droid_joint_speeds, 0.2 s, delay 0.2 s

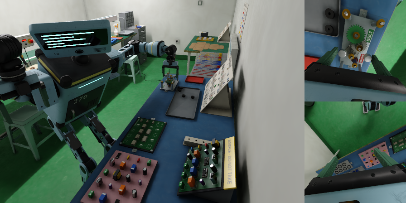R joints 29 123 32 104 130 -105 30, 379 -395 345, 0 0 -100, 0 100 0, 110. L joints 105 108 -73 99 -84 90 -82, 305 651 87, 0 -1 -100, -96 -28 0, 101. Torso joints 329. Base. Camera 1027 -575 682, -51 69 -51, 81 59 -2

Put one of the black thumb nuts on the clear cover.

[0.00, 0.00, 0.00, 0.00, 0.00, 0.00, 0.00, 0.00, 0.01, 0.00, 0.10, -0.01, 0.01, 0.11, 0.00, 0.08, 0.000, 0.000, 0.000, 0.00]
